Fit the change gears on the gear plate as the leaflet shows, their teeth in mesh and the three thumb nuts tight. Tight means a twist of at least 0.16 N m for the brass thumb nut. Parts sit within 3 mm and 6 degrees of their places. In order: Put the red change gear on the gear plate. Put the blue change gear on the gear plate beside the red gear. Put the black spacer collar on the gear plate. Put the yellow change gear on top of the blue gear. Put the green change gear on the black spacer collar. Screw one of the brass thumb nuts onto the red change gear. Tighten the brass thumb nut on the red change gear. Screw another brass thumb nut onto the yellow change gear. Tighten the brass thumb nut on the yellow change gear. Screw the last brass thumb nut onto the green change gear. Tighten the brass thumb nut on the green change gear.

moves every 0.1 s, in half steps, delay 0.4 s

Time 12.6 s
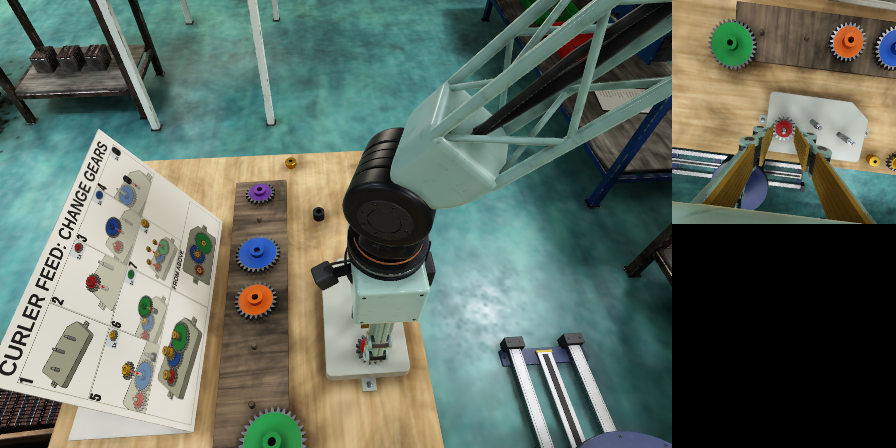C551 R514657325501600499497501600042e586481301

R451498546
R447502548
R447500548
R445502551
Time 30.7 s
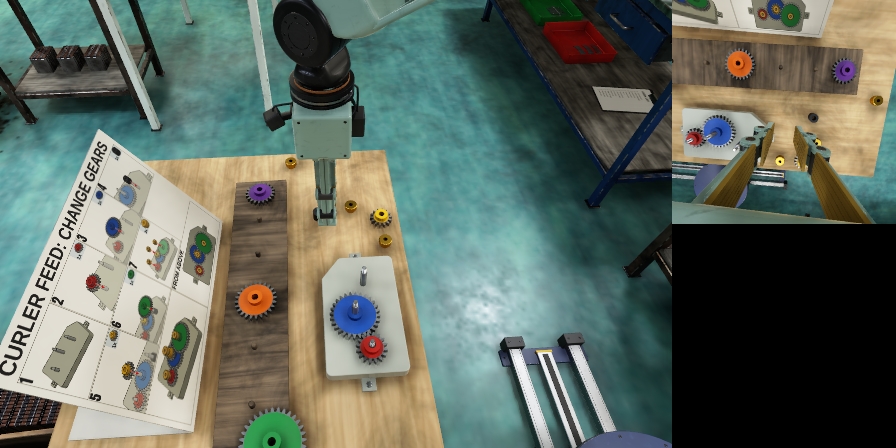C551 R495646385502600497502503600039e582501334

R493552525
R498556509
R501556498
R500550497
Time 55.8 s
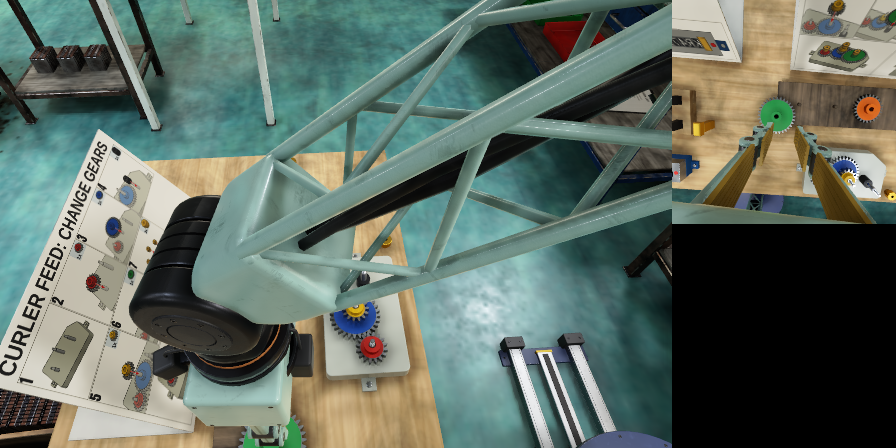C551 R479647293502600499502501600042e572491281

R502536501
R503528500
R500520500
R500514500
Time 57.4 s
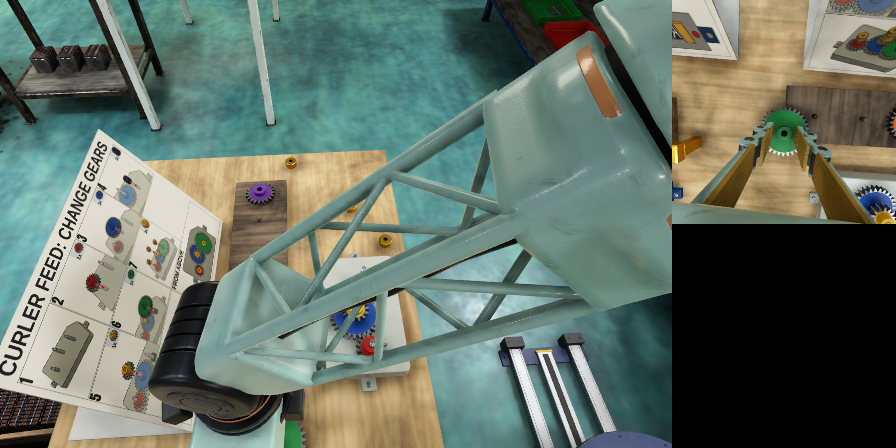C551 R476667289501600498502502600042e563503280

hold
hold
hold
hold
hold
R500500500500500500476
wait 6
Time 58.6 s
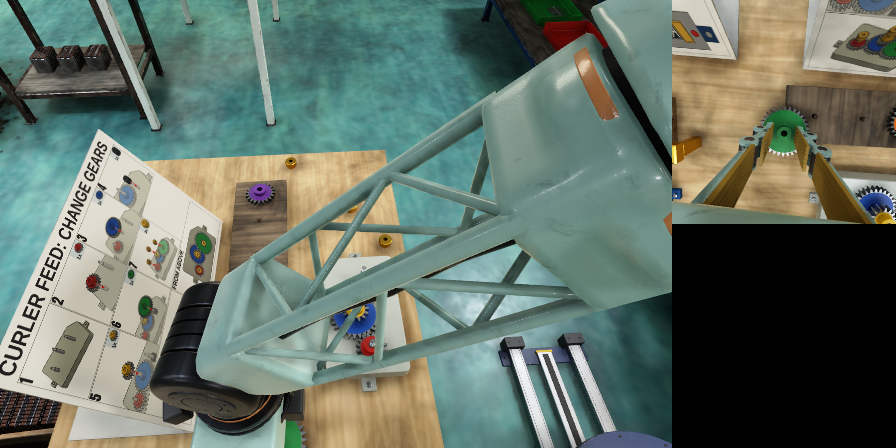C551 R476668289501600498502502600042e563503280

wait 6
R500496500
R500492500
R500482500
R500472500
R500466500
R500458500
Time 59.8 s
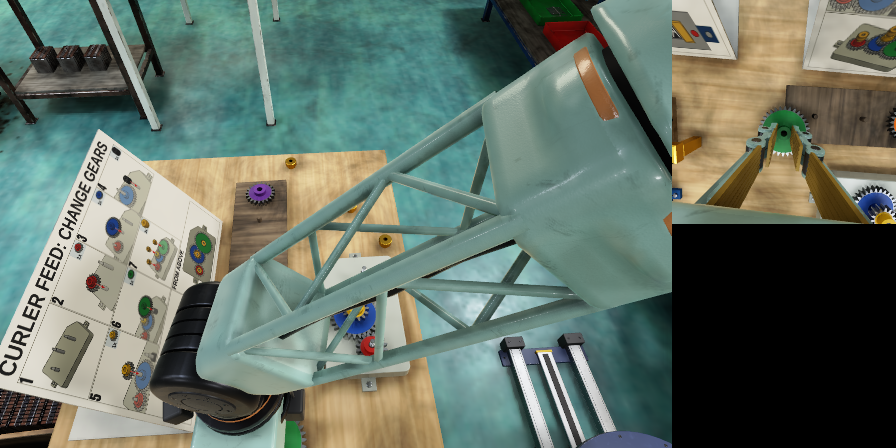C551 R476668289501600498502502600026e563503280

R500450500
R500446500
R497446500
R500442503
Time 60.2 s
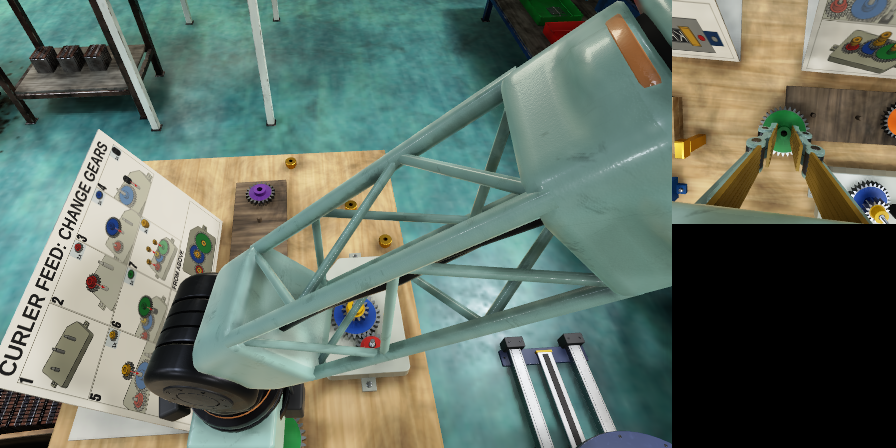C551 R476663289501600498502502600026e564500279

R509448515
R516458531
R526474548
R531490560498498499500
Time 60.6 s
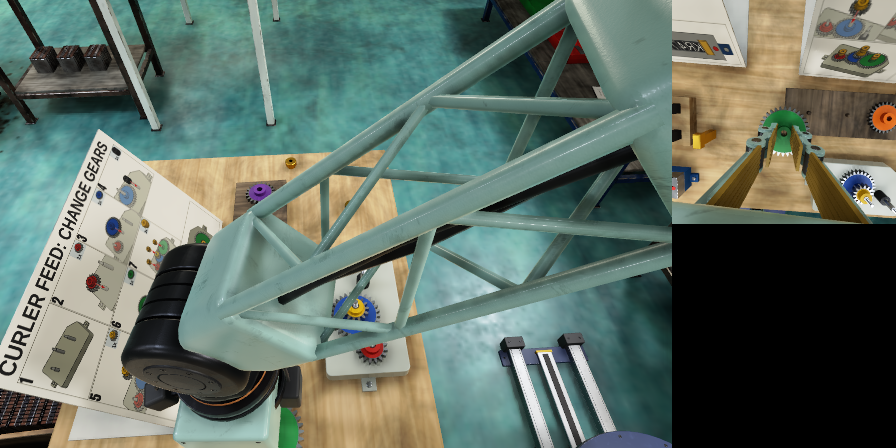C551 R476653289501600498502502600026e569494279

R535498566501496498500
R536494567501496498500
R536494567501496498500
R535496568501496498500
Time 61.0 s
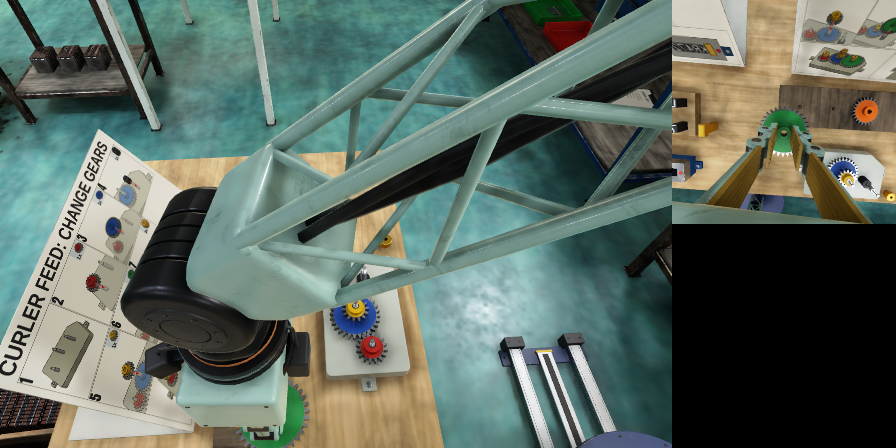C551 R479644295501600498502501600026e574489282

R535498568501496498500
R536496567501496498500
R536496567501496498500
R536498567501496498500
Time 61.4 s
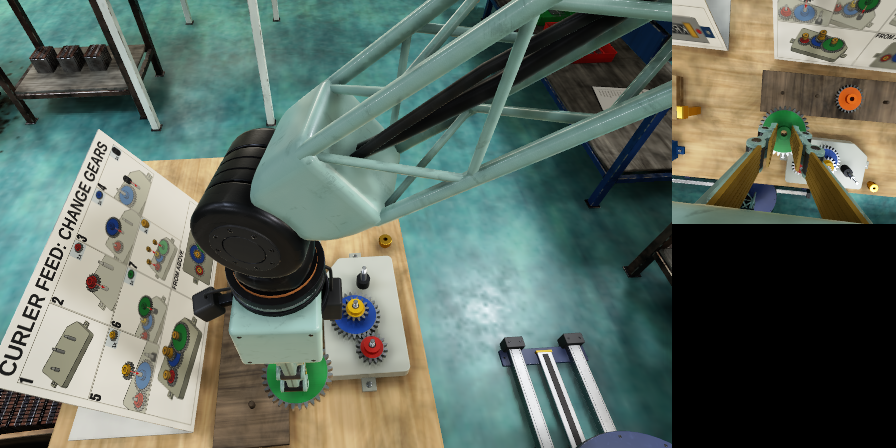C551 R487644309501600498499502600026e578485290

R535496566501496498500
R533496564501496498500
R531496560
R529496556503498500500
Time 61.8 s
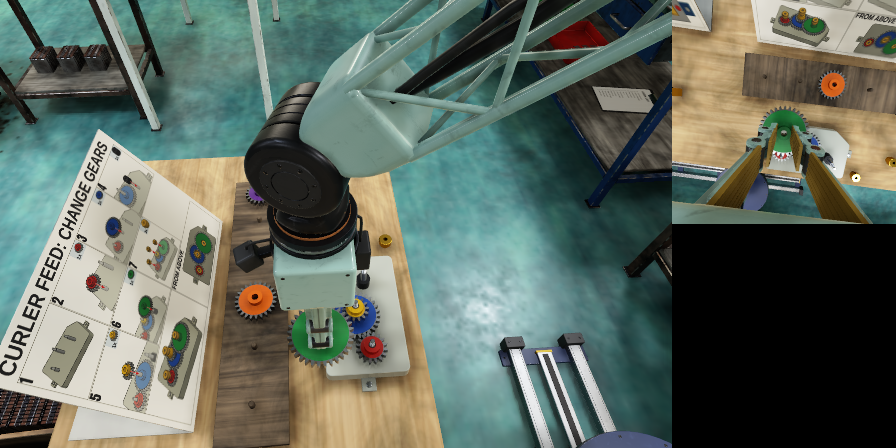C551 R494644322501600498496502600026e583483299

R529496554
R528496552
R526498548501500498500
R524498544
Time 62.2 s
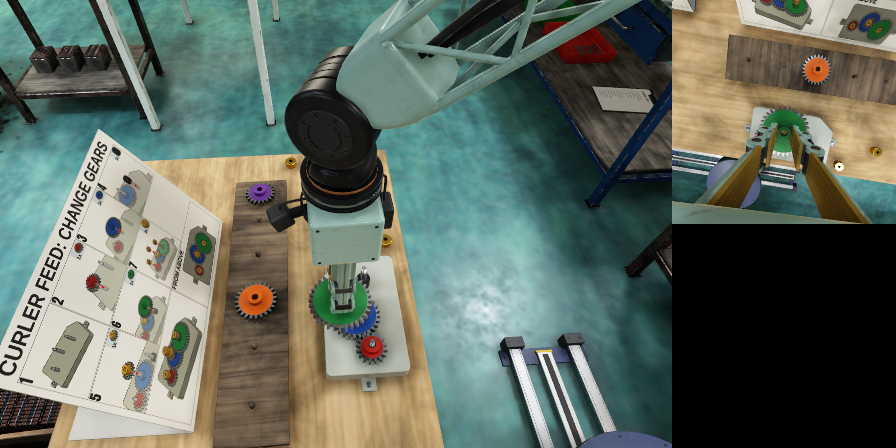C551 R502644338501600497493503600026e587482307

R520500539
R516504531
R512510520
R507514511
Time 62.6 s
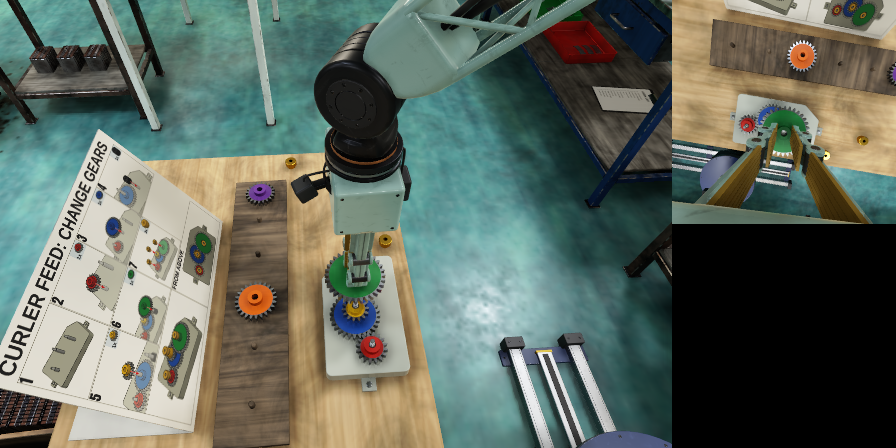C551 R509644349501600498492502600026e590481313

R503512505
R499508502
R500506500
R500506500
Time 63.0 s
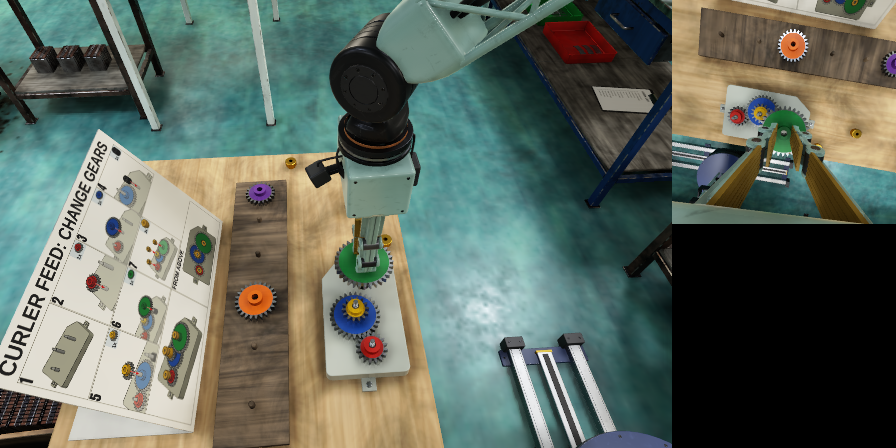C551 R512646356501600498492502600026e591482317

R500508500
R500508500
R500510500
R500508500
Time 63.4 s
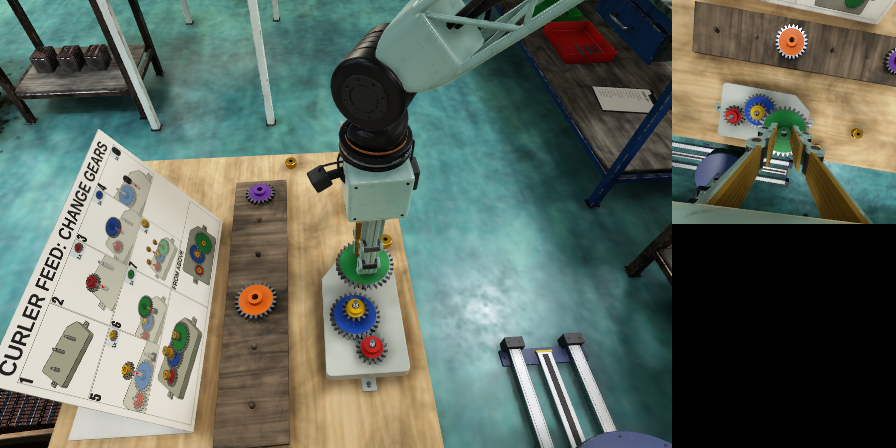C551 R513649357502600499492501600026e590483318

R500506500
R500502500
R500500500
hold
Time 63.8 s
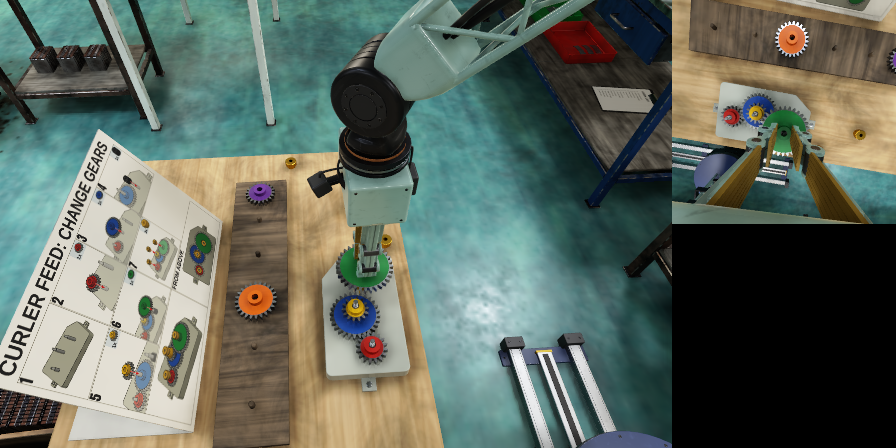C551 R513651357502600499492501600026e589485318

hold
hold
hold
hold
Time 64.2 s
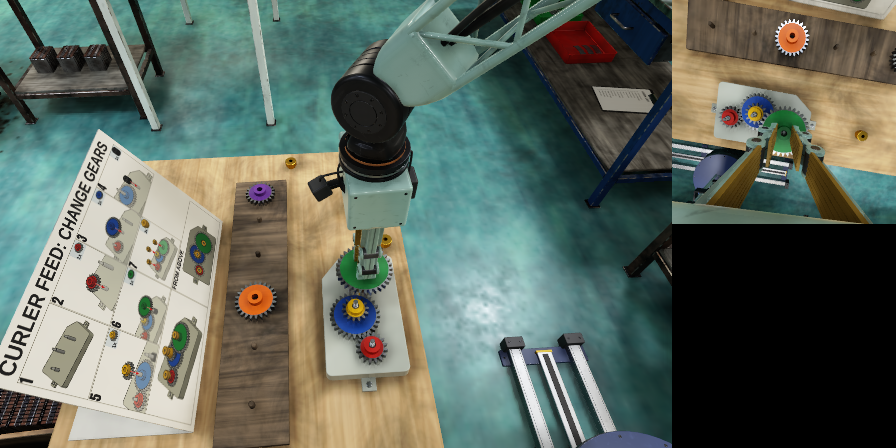C551 R513653357502600499492501600026e588486319

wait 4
R500498500
R500500500
R500502500
R501502498
R501502498
R500504500
R500506500
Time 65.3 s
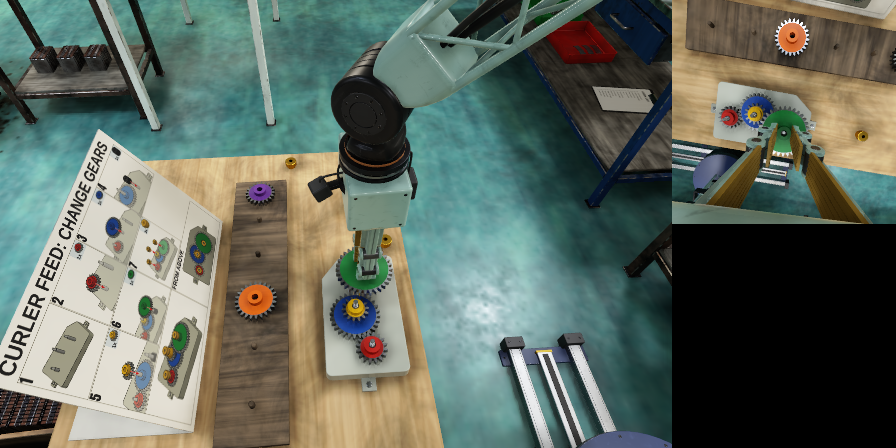C551 R512653357502600499492501600026e588486319

R500510500
R500512500
R500514500
R500514500
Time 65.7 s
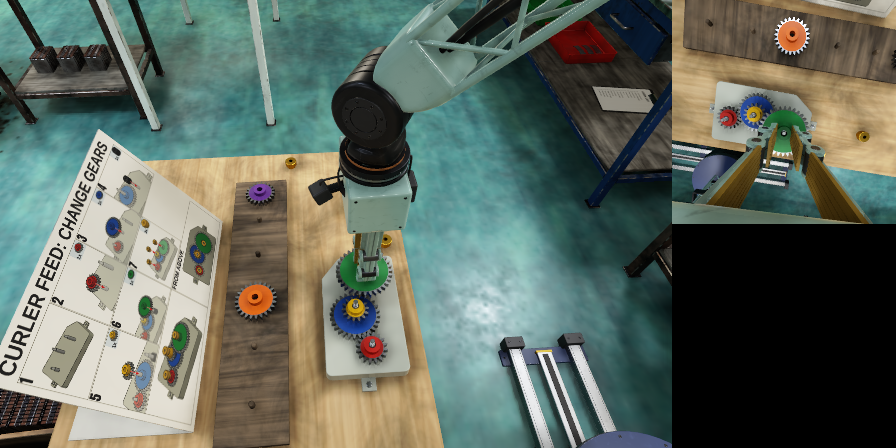C551 R513655357502600499492501600026e588486319

hold
R500500500
hold
hold
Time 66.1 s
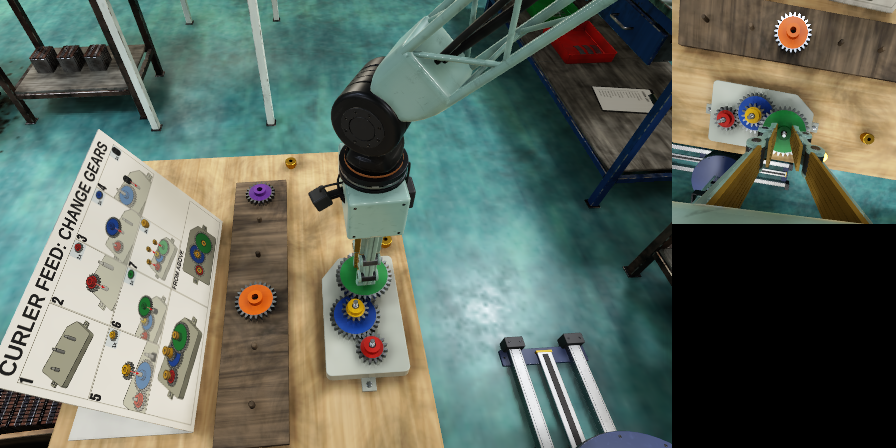C551 R513658357502600499492502600026e586488320

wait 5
R500500500500498500516
hold
R500500500500500500500
hold
hold
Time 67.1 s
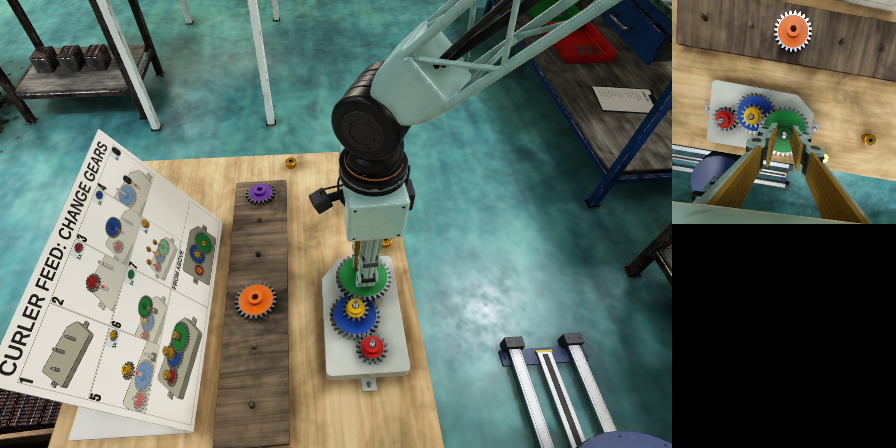C551 R512659357502600499492501600026e586489320

hold
hold
hold
R500494500
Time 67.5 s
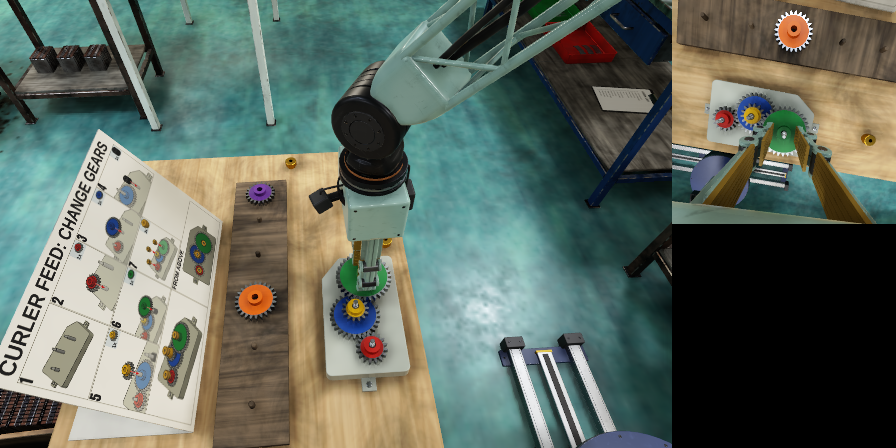C551 R512659357502600499492501600042e586489320

R500488500
R500476500500494500500
R500466500500484500500
R502456507500476500500
R508456516500470500500
R516464535498466499500
R524476550498466499500
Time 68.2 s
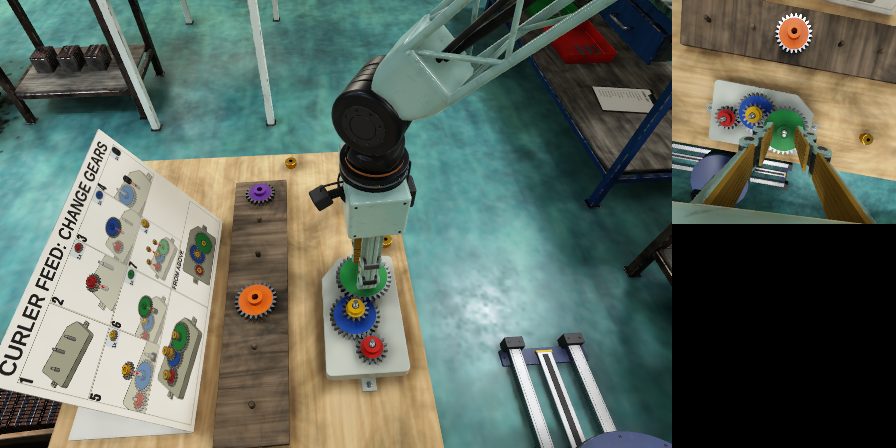C551 R512657357502600499490501599042e587487320

R529492564498468499500
R531500568500468500500
R532504569501466498500
R532508566501466498500
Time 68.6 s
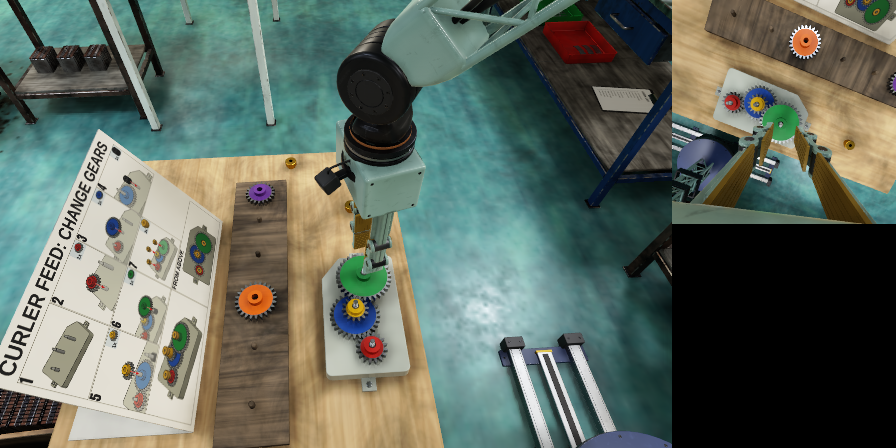C551 R514647360501600499469501595042e592483320

R527526557503468500500
R519548543503468500500
R508562522503466500500
R502566507503466500500
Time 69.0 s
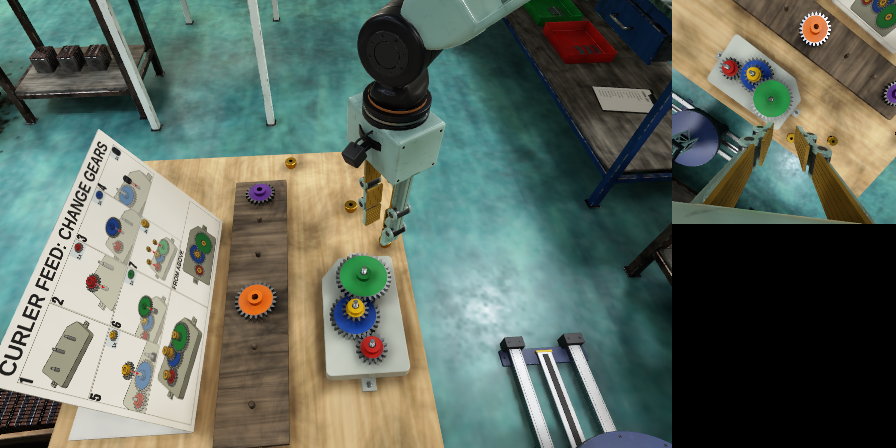C551 R520646372502600499449502586042e596483328

R501562498503468500500
R498556499502468501500
R498546499502466501500
R500536500502468501500
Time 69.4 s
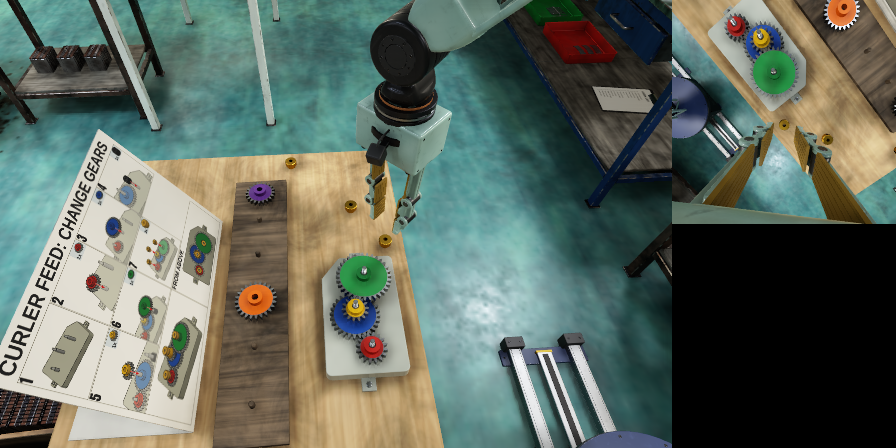C551 R526655384502600499426502567042e595489336

R500524500502474501500
R500514500502482501500
R500506500500490500500
hold
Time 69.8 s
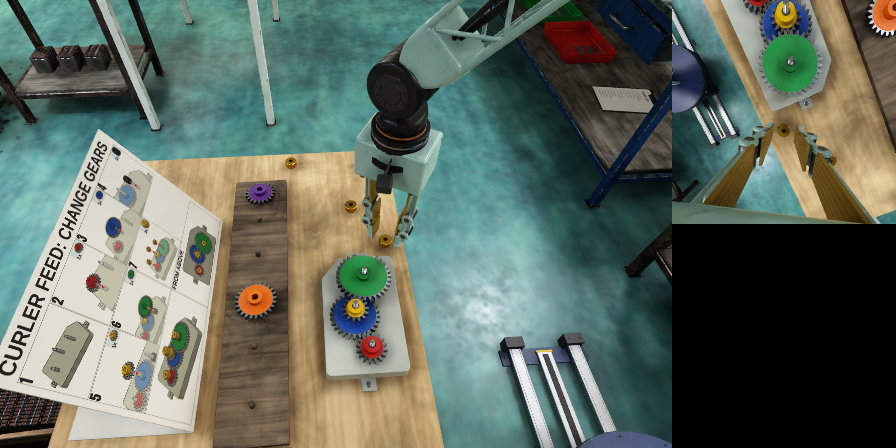C551 R526668384503600500411502546042e590496339

hold
hold
hold
hold
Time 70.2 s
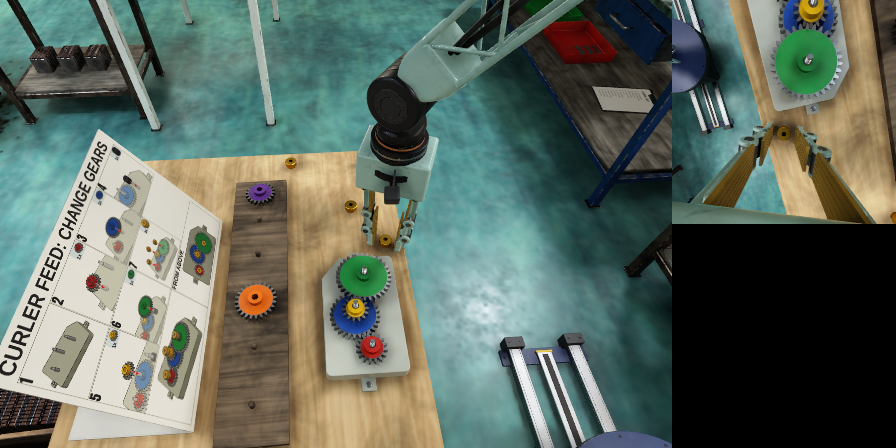C551 R526671384502600501406502533042e589498339

hold
hold
hold
R500500500500500500474
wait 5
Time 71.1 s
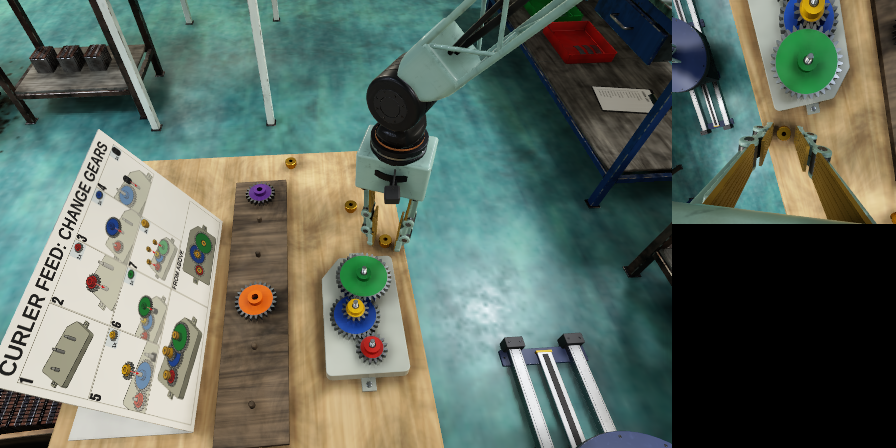C551 R526671384502600501406502533042e589498340

hold
hold
hold
hold
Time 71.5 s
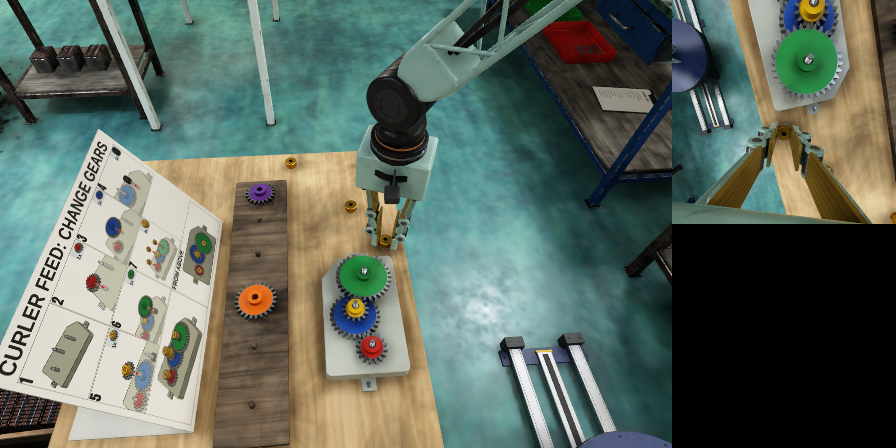C551 R526671384502600501406502533024e589498340

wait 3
R500496500
R500492500
R500484500500496500500
R500476500500490500500
R500466500500484500500
R500460500500478500500
R500456500500476500500
R500450500498476499500
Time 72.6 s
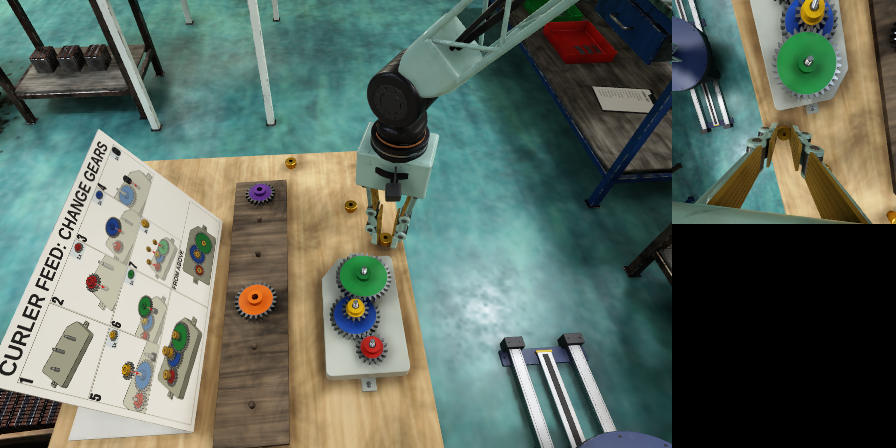C551 R526670384502600501405502532024e590497339

R500442500498478499500
R498440496498478499500
R496446479500476500500
R494458459500476500500
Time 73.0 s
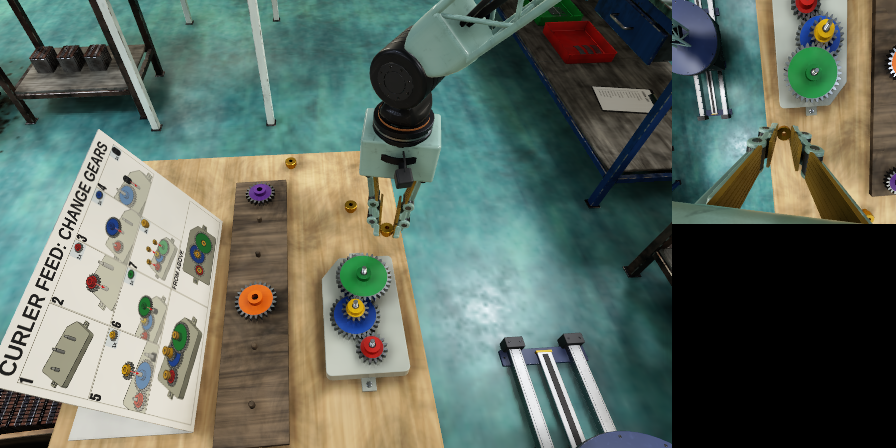C551 R526660384502600502401501515024e593492337

R490478441500478500500
R489492430500478497500
R488500424498476499500
R487500423498476499500
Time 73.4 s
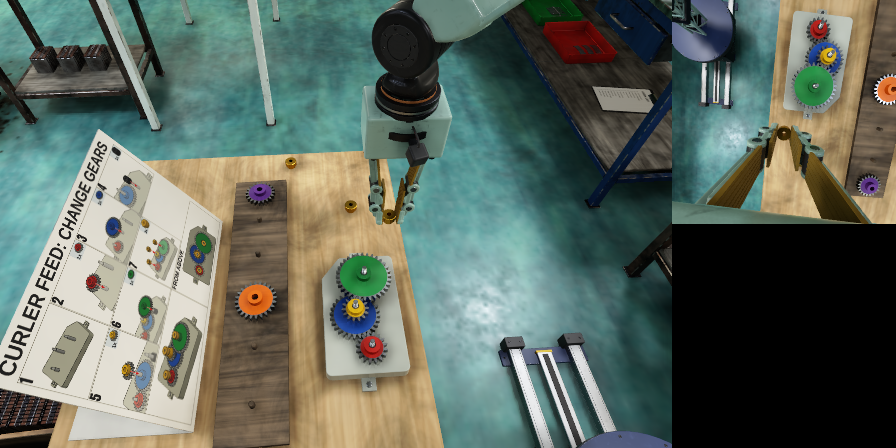C551 R526648381501600502400501497024e597485333

R488500424497476500500
R487500426497476500500
R489500427498478499500
R489498427498478499500
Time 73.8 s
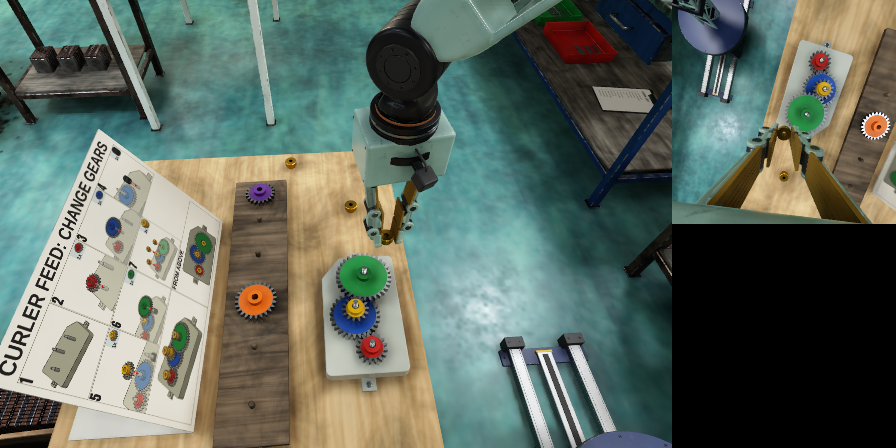C551 R523646368501600503402502482024e597480324

R489500430497476500500
R488500432497476500500
R488498434497476500500
R490500439498478499500
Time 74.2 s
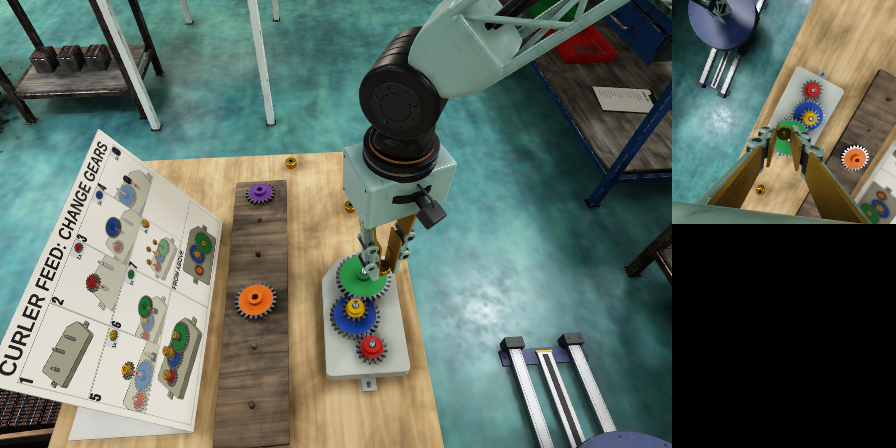C551 R520646352501600503407502464024e594478314

R493504444497478500500
R493512451497476500500
R493520464497476500500
R495528478497478500500
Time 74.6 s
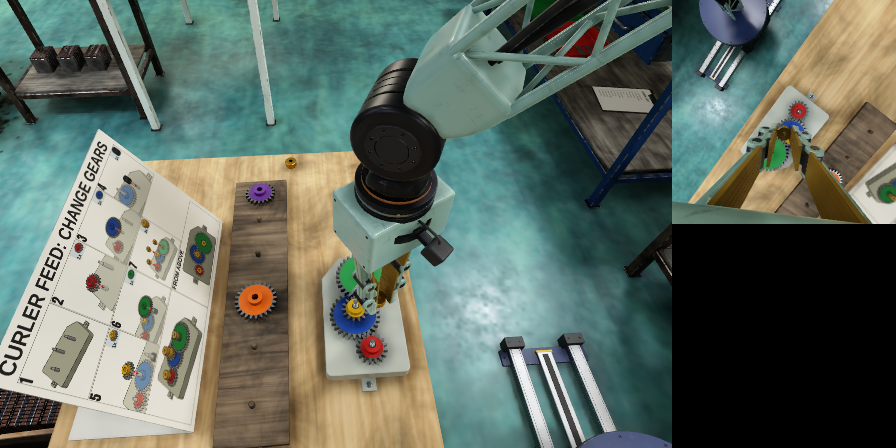C551 R517646335501600503416502446024e593476306

R499532489497478500500
R501526496499478502500
R503518500500482500500
R502512501500486500500
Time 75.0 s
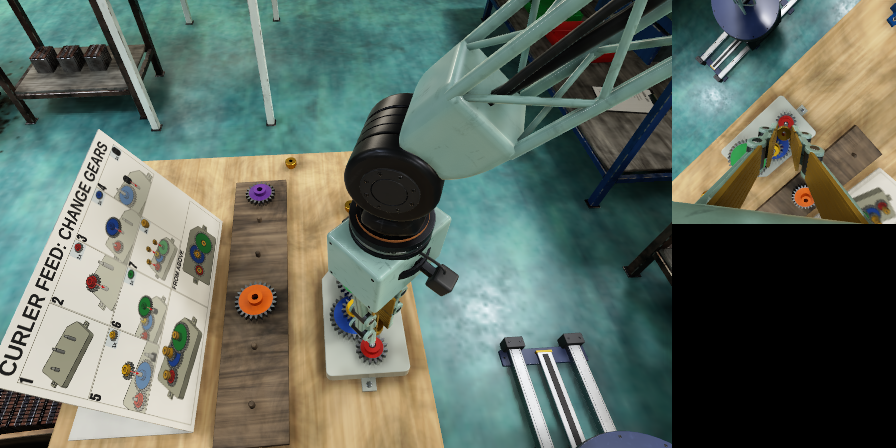C551 R516650326500600503426502432024e590477300

hold
hold
hold
hold
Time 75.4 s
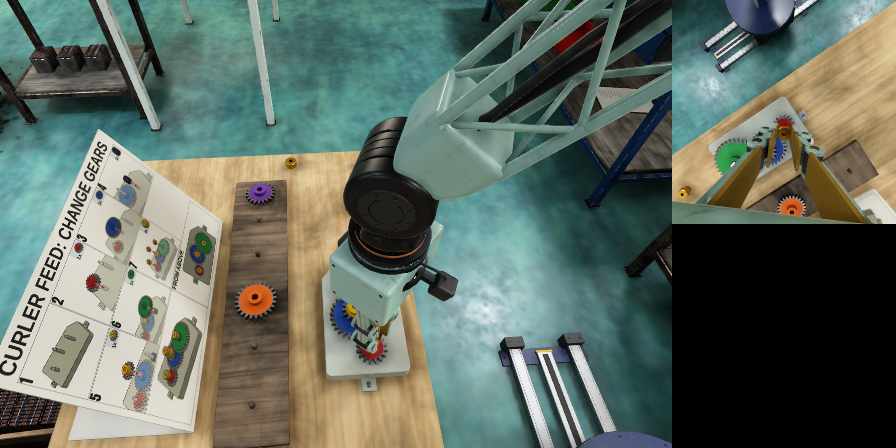C551 R516655325500600502437502422024e587479301

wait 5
R498502499
R498504499
hold
R500504500
R500504500
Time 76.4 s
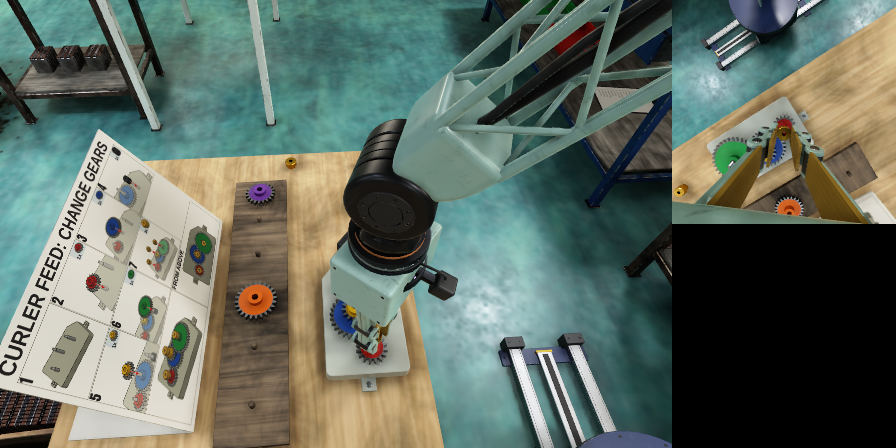C551 R516655325500600502439502421024e587480301

R500504500
R500502500
R500502500
R500502500
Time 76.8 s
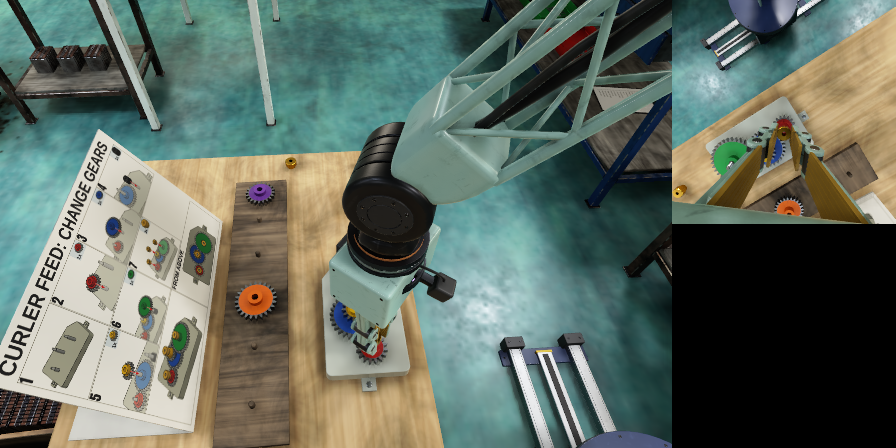C551 R516656325500600502439502421024e586480301

hold
hold
hold
hold
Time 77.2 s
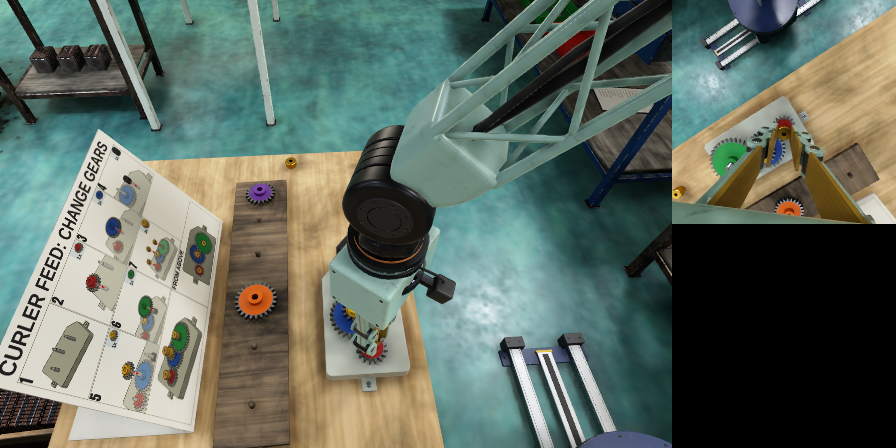C551 R516657325500600502439502421024e586481301

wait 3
R500502500
hold
R500502500
R500502500
R501502498
R501502498
R500502500
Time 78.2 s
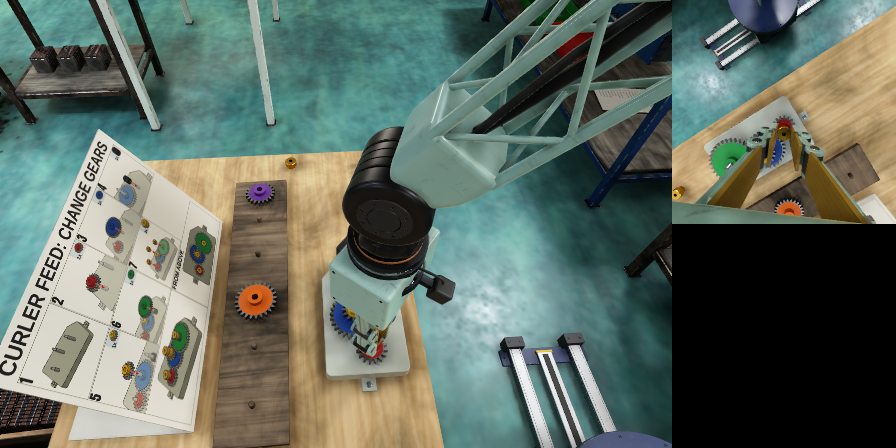C551 R516657325500600502439502421024e586481301

hold
hold
hold
hold
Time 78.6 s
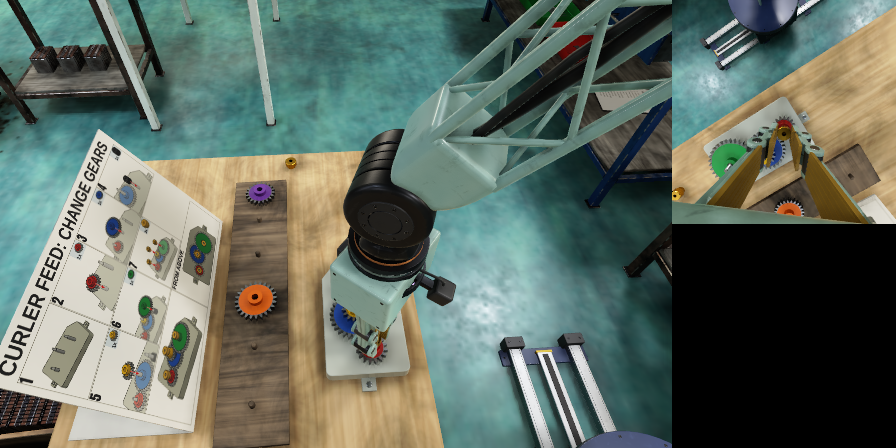C551 R516658325500600502439502421024e586481301

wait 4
R502500501
R502502501
R500504500
hold
R500502500
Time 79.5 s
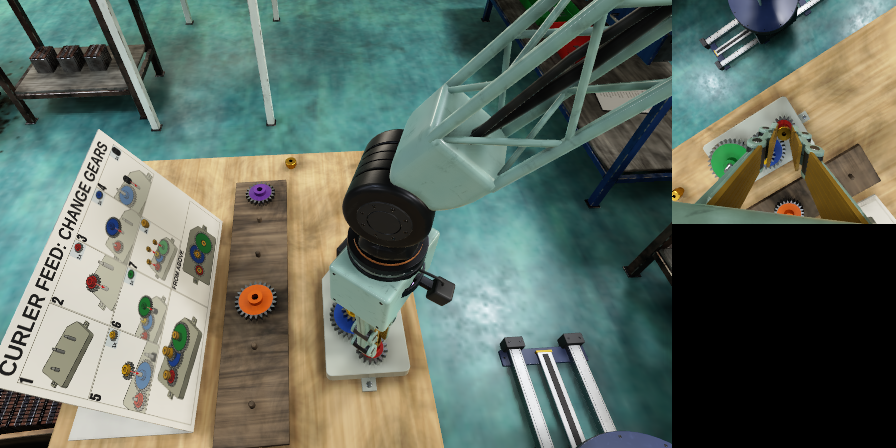C551 R516658325500600502439502421024e585481302

R500502500
hold
R500502500
hold
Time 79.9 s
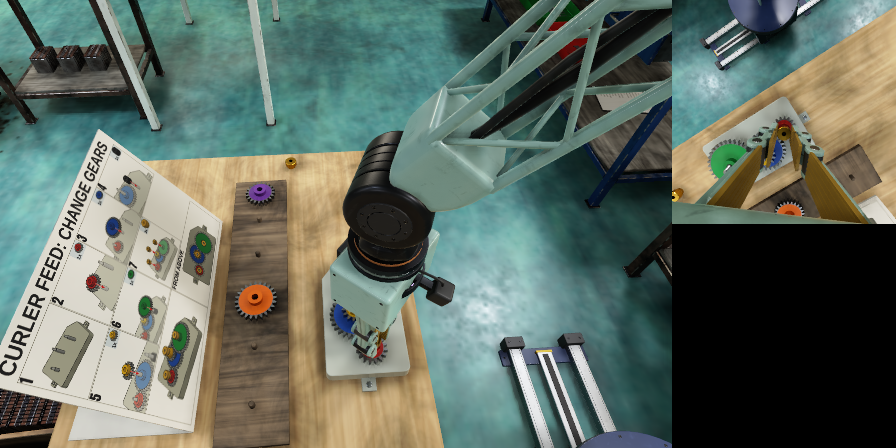C551 R516659325500600502439502421024e585482302

hold
hold
hold
hold
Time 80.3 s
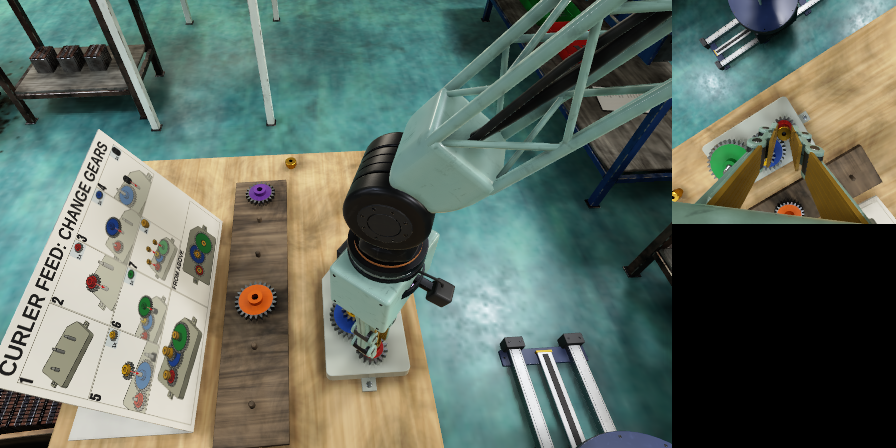C551 R516659325500600502439502421024e585482302

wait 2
R500502500500520500500
R500502500500542500500
R500502500500562500500
R500502500500574500500
R500502500500578500500
R500502500500580500500
